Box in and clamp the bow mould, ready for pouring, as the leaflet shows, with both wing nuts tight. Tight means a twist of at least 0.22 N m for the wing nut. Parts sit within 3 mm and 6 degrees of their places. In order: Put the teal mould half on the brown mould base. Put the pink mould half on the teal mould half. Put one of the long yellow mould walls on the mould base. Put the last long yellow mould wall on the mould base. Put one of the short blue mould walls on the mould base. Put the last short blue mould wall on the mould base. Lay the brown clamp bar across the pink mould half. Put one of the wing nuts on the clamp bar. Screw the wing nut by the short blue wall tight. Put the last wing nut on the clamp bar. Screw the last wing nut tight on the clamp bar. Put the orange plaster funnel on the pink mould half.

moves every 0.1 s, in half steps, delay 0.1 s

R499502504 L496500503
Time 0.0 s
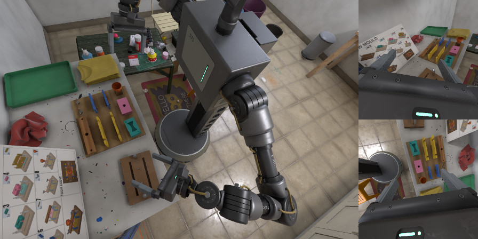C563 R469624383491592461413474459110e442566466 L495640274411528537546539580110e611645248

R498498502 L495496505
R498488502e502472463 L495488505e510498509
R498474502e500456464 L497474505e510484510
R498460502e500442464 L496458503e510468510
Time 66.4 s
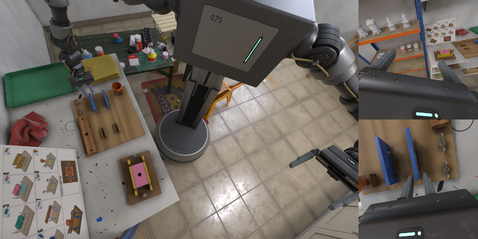C563 R407707380519591463411500454025e408582424 L607603259413528460472539588110e706610331

hold
hold
hold
hold
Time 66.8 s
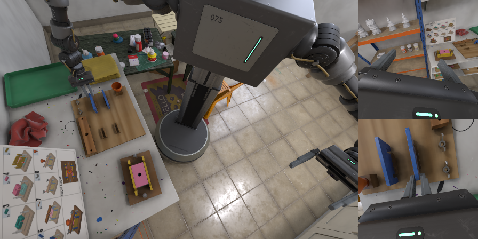C563 R407707380519591463411500454009e408583424 L607603259413528460472539588110e706610331

hold
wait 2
R500490502
R502478500
R511466492500506500500
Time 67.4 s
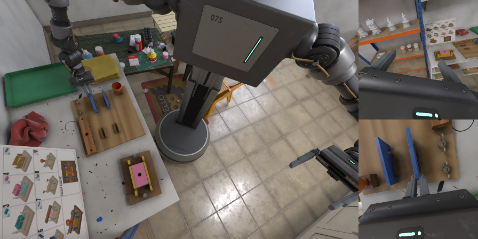C563 R407706380519591463411500454008e408582424 L607603259413528460472539588110e706610332

R523460478498514500500
R544460458500524500500
R561464439500534500500
R574470424500540500500
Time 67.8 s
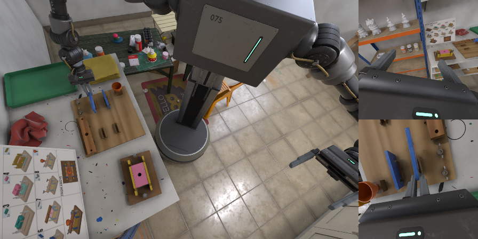C563 R411699376515591462407500462008e409577428 L607603259413528460472539588110e706610331

R578474420498542500500
R582478419498542498500
R580480419500544498500
R580480421500544500500e488550431
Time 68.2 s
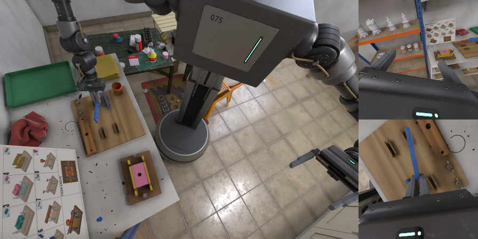C563 R426693360504591459401500489008e409578425 L607603259413528460472539588110e706610331

R580480421500544500500e489554411
R580480419500544500500e492558384
R578484424500542500500
R569484431500538500500
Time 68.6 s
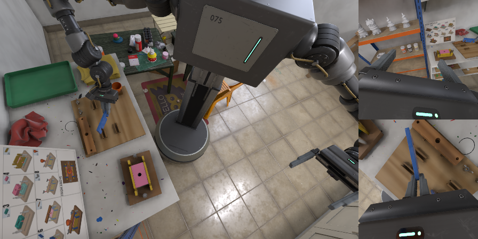C563 R441689345492591460402500520008e407588411 L607603259413528460472539588110e706610331

R563486441500534500500
R554488448500532500500
R552490449500530502500
R552490449502530502500e583490273
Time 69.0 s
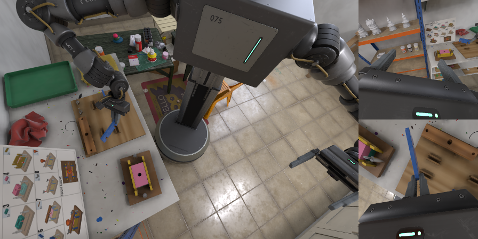C563 R454685332484591462409502542008e409596382 L607603259413528460472539588110e706610331

R555488444502532502500e611464268
R562484437503538504500e642442271
R571482431503542504500e668422293
R579480428503546504500e674414330
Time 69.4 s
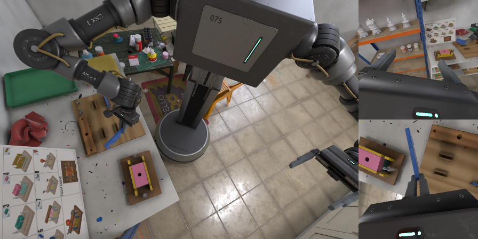C563 R465683320477591466420502560008e428591340 L607603259413528460472539588110e706610331

R581480427502546502500e660418381
R583484427502546502500e638442418
R581494427502546500500e622458443
R574512435502542500500e601492462
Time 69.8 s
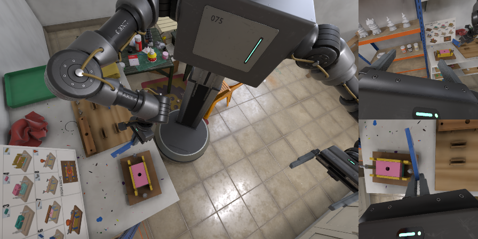C563 R480679305466591475442500581008e460576313 L608603259413528460472539588110e706610331

R565528440500536498500e585516475
R546546462500524498500e553546489
R525548480498512500500e528546495
R508540497498504500500
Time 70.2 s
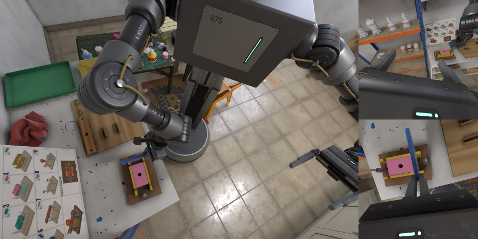C563 R493683293462591485463500593008e478577307 L607603259413528460472539588110e706610331

R500526502
R498512502
R501508504500500500500
hold
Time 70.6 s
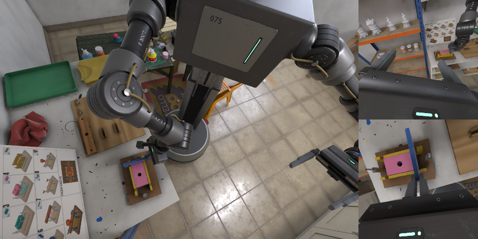C563 R494689292461591485465500594008e479583307 L607603259413528460472539588110e706610331

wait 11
R501500504
hold
hold
hold
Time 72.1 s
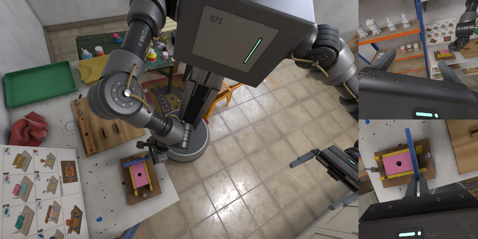C563 R494690292461591485465500594008e479583307 L607603259413528460472539588110e706610331

R499504504
R497508505500500502500
R497514505
R498516502
R500520502
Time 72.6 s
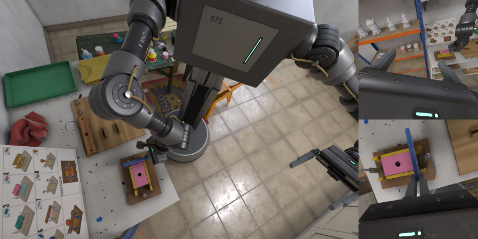C563 R494691292461591486465500594008e480584307 L607603259413528460472539588110e706610331

R500524502
R501532504
R501540504
R500540502
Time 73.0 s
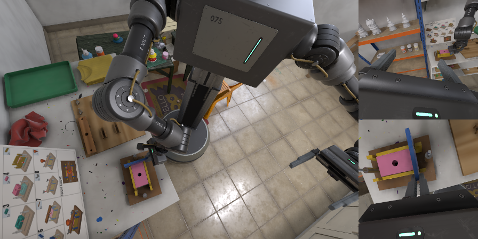C563 R494697292461591486465500594008e480588307 L607603259413528460472539588110e706610331

R500538502
R500528502e495532509
R501518504e490530510
R499510504
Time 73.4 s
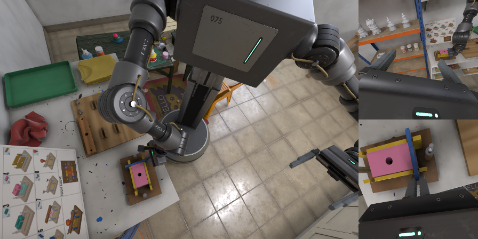C563 R494703292461591486465500594008e481595308 L607603259413528460472539588110e706610331

hold
hold
hold
hold
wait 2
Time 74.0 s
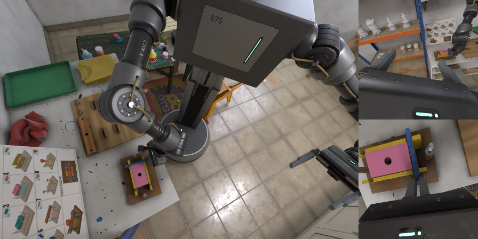C563 R494704292461591485465500594008e480597309 L607603259413528460472539588110e706610331

R500504502500502500514
R500504502502502500513
hold
R500502502500500500500
hold
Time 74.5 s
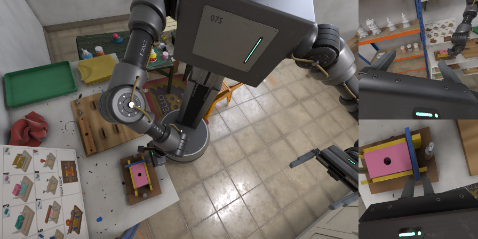C563 R494704292461591487466499594021e480597309 L607603259413528460472539588110e706610331

hold
hold
hold
hold
R498488502
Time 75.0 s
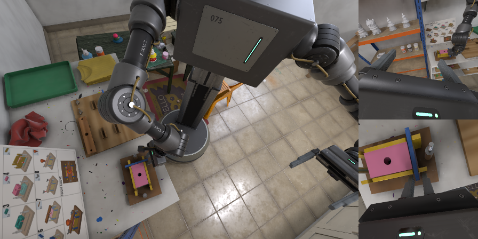C563 R494704292461591486466499594021e480597309 L607603259413528460472539588110e706610331

R499474504
R495448509500502500500
R489432518500508500505
R467432542500522500500e467440497
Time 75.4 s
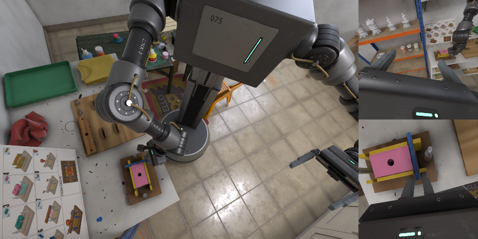C563 R493699293461591486466499594021e479593309 L607603259413528460472539588110e706610331

R445448570500538500503e456444503
R426472592500550500500e440468514
R418492601500556500500e423492525
R416506604502558500500e415508535
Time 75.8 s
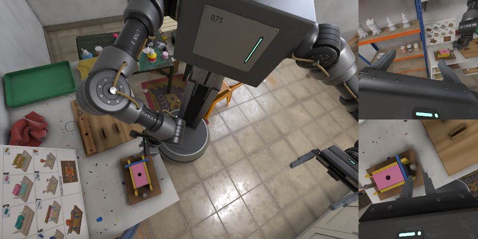C563 R484688304459591494487500599024e470583309 L607603259413528460472539588110e706610331

R416512604502556500504e410516544
R418516603502556502500
R420516603500556502505
R420514603500558500500
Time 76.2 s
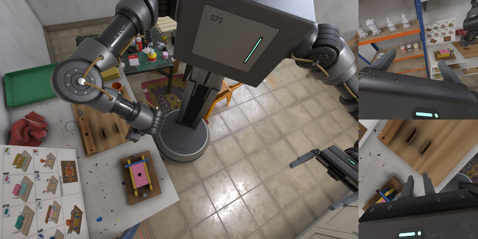C563 R468690323460591510525500597026e453585317 L607603259413528460472539588110e706610331

R422514601500556500500
R422514601500556500500
R423514598500556500504e410498592
R425514598500554500500e416496600
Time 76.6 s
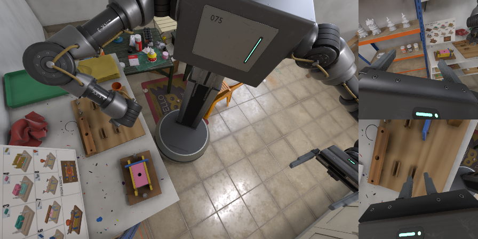C563 R453692342466591525559500580029e433588333 L607603259413528460472539588110e706610331

R430514591500550500500e420506613
R440512577500544500500e435510606
R452510563500536500500
R471506542500522500500
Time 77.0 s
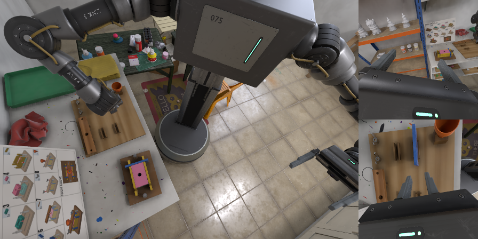C563 R439695360477591535583500556033e417588354 L607603259413528460472539588110e706610331

R484504525500512500500
R494502511500506500500
R497502507
hold
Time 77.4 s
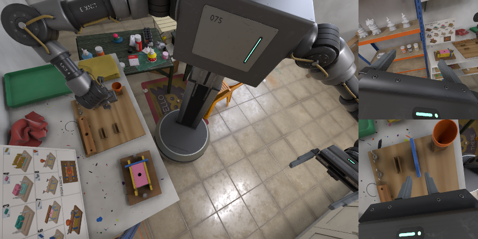C563 R434696365481591537589500546033e413588363 L607603259413528460472539588110e706610331

hold
hold
R500500502
hold
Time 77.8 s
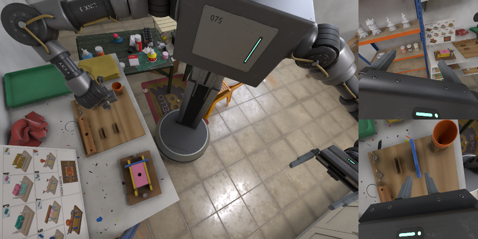C563 R434696366481591537589500545033e413588363 L607603259413528460472539588110e706610331

hold
hold
R500514502500502502497
R500526502500502502493e509524490
R500544502e511542494
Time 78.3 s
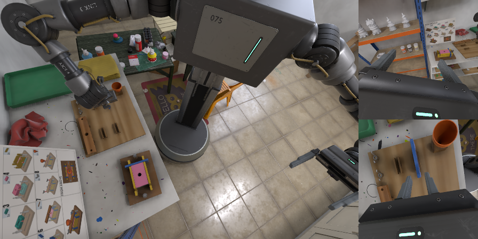C563 R434696366481591537589500545033e413588363 L607603259413528460472539588110e706610331

R500552502e512550500
R500548502e513544496
R500532502500500500500
R500516502
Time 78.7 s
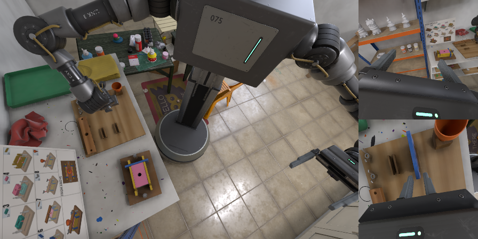C563 R434705366481591538590500545026e415596364 L607603259413528460472539588110e706610331

R500506502500500500503
R500502502
R500502502500500500474
hold
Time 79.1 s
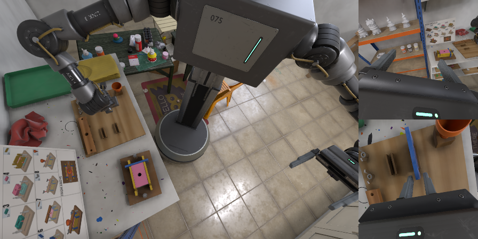C563 R434707365481590538590500545030e415598363 L607603259413528460472539588110e706610331

hold
R500500502
hold
hold
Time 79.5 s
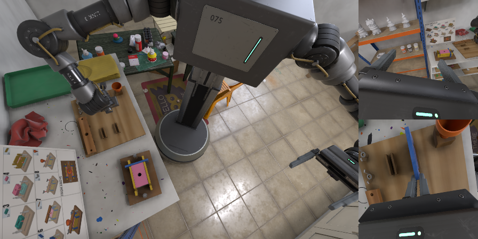C563 R434707365481590538590500545009e415598363 L607603259413528460472539588110e706610331

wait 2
R500490502
R502478502500498500500
R510464488500494500500
R524456472500486500500
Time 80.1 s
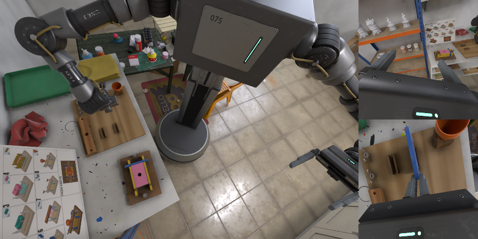C563 R434704365481591538589500545008e415596364 L607603259413528460472539588110e706610331

R541454444500476500500
R554460426500466500500e548484403
R566466410500462502500e570476374
R567468403500458502500e582474374
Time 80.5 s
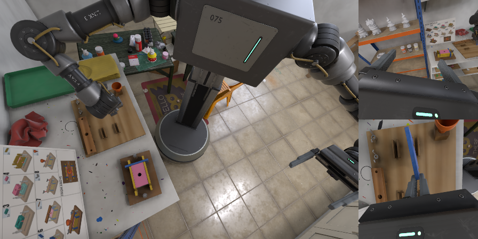C563 R442696354475591533580500560008e418593354 L607603259413528460472539588110e706610331

R571470403500458500500e591470381
R569474405500458500500e595466392
R569474405500458500500e597468404
R569474403500458500500e601462414
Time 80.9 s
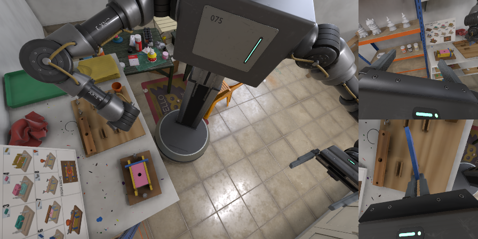C563 R455690334466591525560500580008e435587331 L607603259413528460472539588110e706610331

R571474403500458500500e603462424
R571474403500458500500e599466437
R571474403500458500500e595470447
R571474403498458500500e590478456
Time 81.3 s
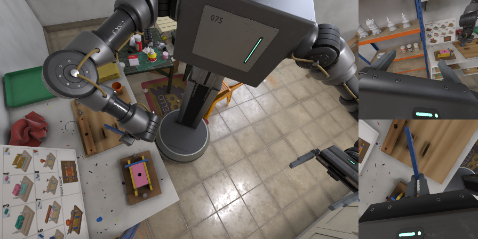C563 R469684315460590515535500594008e454579316 L607603259413528460472539588110e706610331

R569474403498460500500e581482466
R571472403498460500500e582482470
R571474403498458500500e583478474
R573476402498456500500
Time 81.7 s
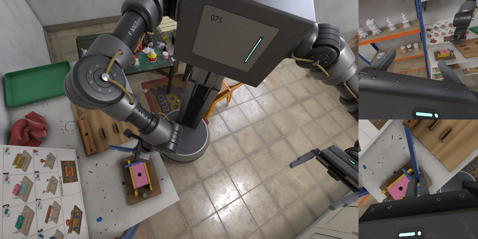C563 R483679295457590503508500600008e470574309 L607603259413528460472539588110e706610331

R573480402500458500500
R573492402500458500500
R566518412498462500500
R556542425498466500500e558560496
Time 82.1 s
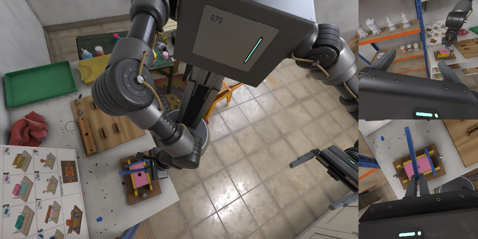C563 R497676275458590491479499598008e486571305 L607603259413528460472539588110e706610331

R537558453498478500500e535578502
R518562477498488500500e515578508
R503548495e505560507
R498530502e501542506
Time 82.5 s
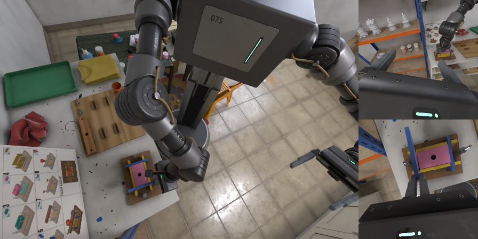C563 R504687266460590485466500594008e495583305 L607603259413528460472539588110e706610331

R499516504
hold
R501504504
hold
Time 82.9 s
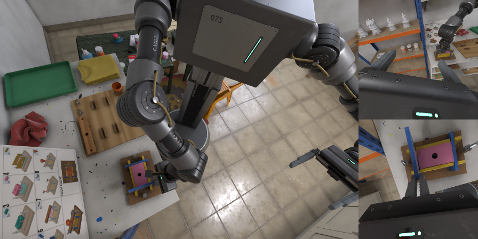C563 R504689266460590485466500594008e495588305 L607603259413528460472539588110e706610331

hold
hold
hold
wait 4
R501504506502500498500
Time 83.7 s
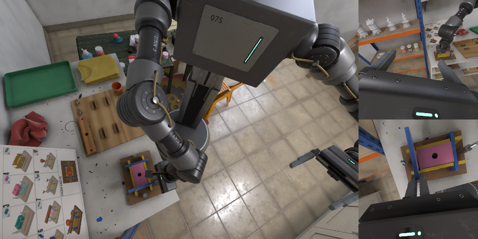C563 R503690266460590485466500594008e495588305 L607603259413528460472539588110e706610331

R501508508
R501514508
R501516506
R501520504
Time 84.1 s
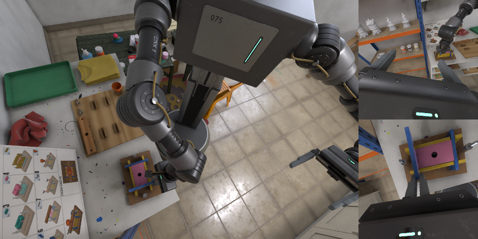C563 R504692267461591486466500594008e494589306 L607603259413528460472539588110e706610331

R500524502
R501532504
R501538504e510548510
R499540504e508552513
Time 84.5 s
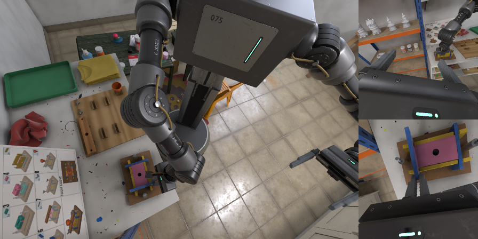C563 R504697266460591486466500594008e496593306 L607603259413528460472539588110e706610331

R497540505e508550513
R501530504e510536510
R501518504e508528509
R501508504
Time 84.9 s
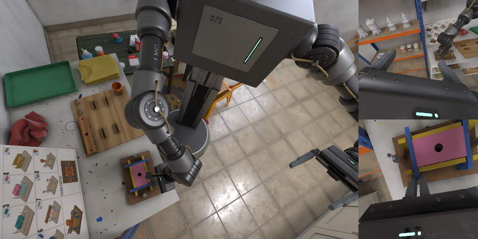C563 R504704266460591486466500594008e496601308 L607603259413528460472539588110e706610331

hold
hold
R501502504
hold
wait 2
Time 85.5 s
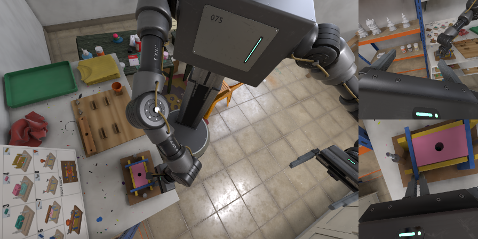C563 R504704266460591486466500594008e497603309 L607603259413528460472539588110e706610331

R501502504502500498515
R501502504502500498513
hold
R499500504500500500500
hold
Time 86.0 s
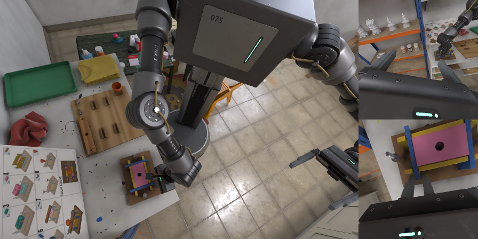C563 R504705266461591486466499594021e497603309 L607603259413528460472539588110e706610331

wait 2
R499490504
R499476504500500500505
R495456507500498500500
R486442513500492500504
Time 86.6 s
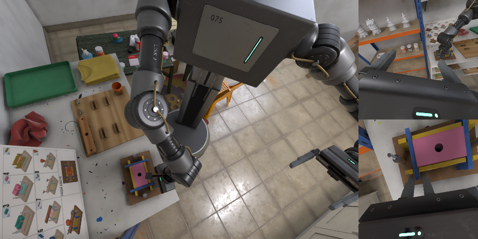C563 R504702266461591486466500594023e496601309 L607603259413528460472539588110e706610331

R458446525500478500500
R430460542500464500500
R410480556500454500500
R403494561500450500506
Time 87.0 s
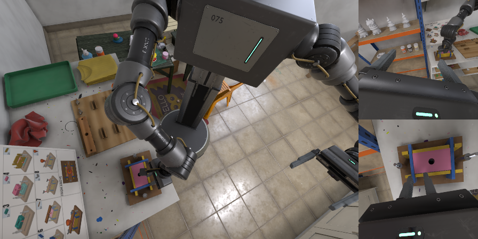C563 R497693270463591481453500588027e481592308 L608603259413528460472539588110e706610332

R401504563500448500500e357490555
R403508563498448500504e352498572
R404510565498448500500e346508595
R406510565498448500504e348516619
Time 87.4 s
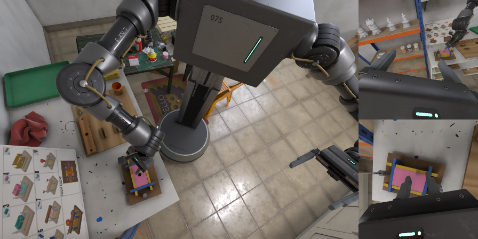C563 R478692282472591469426500567037e453588318 L607603259413528460472539588110e706610331

R403510563500448500500e354522643
R403510563500448500505e368512652
R403510563498448498500e387508661
R405510563498448498504e411504657
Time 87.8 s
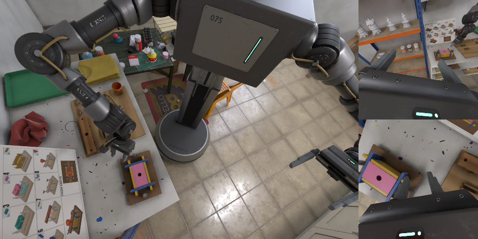C563 R459694294484591461407500538046e425590343 L607603259413528460472539588110e706610331

R405510563498446498500e432504651
R403510563498446498503
R402512565498446500500
R404512565498446500500
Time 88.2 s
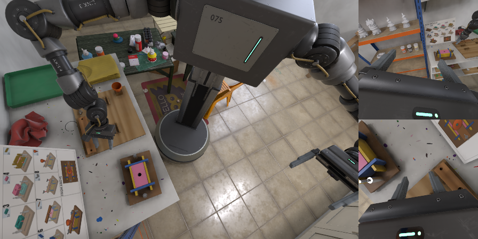C563 R441696306499590457400500503053e410590374 L607603259413528460472539588110e706610331

R411514560498450500500
R416514557498454498505e493500544
R431518548498460498500e498508527
R446518540498470500500
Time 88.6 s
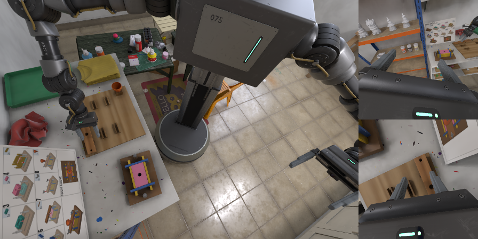C563 R423698318513590458405500470058e406587389 L607603259413528460472539588110e706610331

R466518526500482500500
R484516515500490500500
R495512505
R498508502500498502505
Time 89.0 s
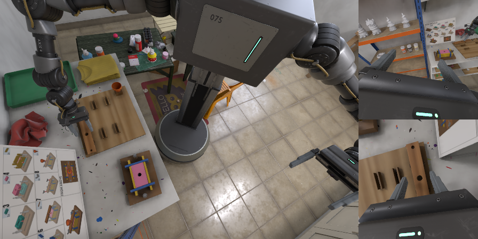C563 R415701323520589460410500456058e406589392 L607603259413528460472539588110e706610331

hold
R501502504
hold
R500500502500500500497
